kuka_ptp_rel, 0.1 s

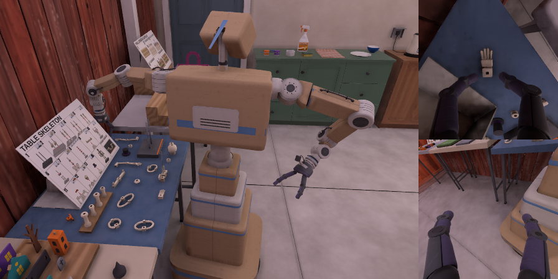R joints -36 81 -30 118 -62 14 71, -113 -324 54, -65 56 -51, 74 62 -26, 126, tips 0 -74 146, 0 74 147. L joints 84 58 122 54 67 10 -59, 128 728 40, 0 0 -100, 84 -55 0, 37, tips 0 28 146, 0 -26 146. Torso joints 437. Base. Camera -1087 -218 881, 82 21 -53, 24 -97 -1

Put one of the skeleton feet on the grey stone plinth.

L: PTP_REL {A1 -1.31, A2 0.26, A3 1.72, A4 -0.86, A5 -0.69, A6 0.14, A7 0.22}
L: GRIP(37.7)
